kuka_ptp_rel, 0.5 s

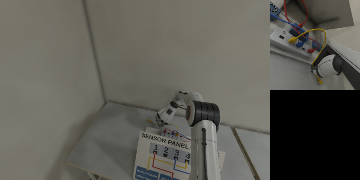R joints 0 55 68 -117 -107 42, 646 111 51, 14 30 -94, -91 41 0, 0, tips 23 57 178, 25 74 179, 9 64 89, -14 61 80, -31 59 72. Torso joints 532. Base. Camera 28 177 815, 79 19 -58, 24 -97 0

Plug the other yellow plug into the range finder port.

PTP_REL {A1 0.06, A2 0.14, A3 -0.12, A4 0.19, A5 -0.20, A6 0.06}
